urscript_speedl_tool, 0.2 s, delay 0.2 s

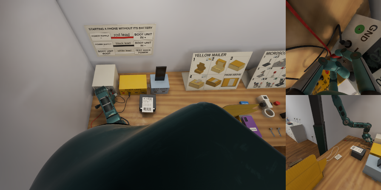R -237 821 424, -2 77 63, -3 -63 77, 21, tips 0 29 103, 12 7 151, -12 7 150. Base. Head -42 62. Camera 861, 0 88 47, 100 0 0

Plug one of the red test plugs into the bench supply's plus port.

speedl(in_tool([0.000, 0.000, 0.000, 0.00, 0.00, 0.00]), a=5)
rq_move(192)
set_thumb([0.000, 0.000, 0.006])
set_index([0.021, 0.009, 0.007])
set_middle([-0.020, 0.009, 0.007])
set_base([0.000, 0.000, 0.00])
set_head([0.00, 0.00])
